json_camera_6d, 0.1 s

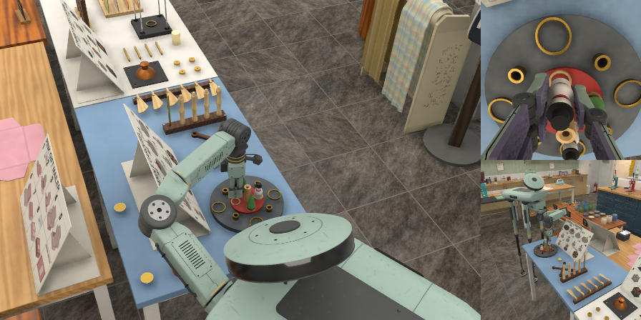R -19 96 1825, -2 72 69, -16 -69 71, 24. Base. Camera 1430, 2 -72 -70
{"arm": {"position": [-0.019, 0.096, 1.825], "rotation": [-0.987, 0.093, -0.129, -0.158, -0.688, 0.709], "gripper": 0.024}, "base": [0.000, 0.000, 0.000]}

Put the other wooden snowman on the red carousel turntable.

{"arm": {"position": [-0.018, 0.103, 1.833], "rotation": [-0.987, 0.094, -0.128, -0.157, -0.689, 0.708], "gripper": 0.019}, "base": [0.000, 0.000, 0.000]}
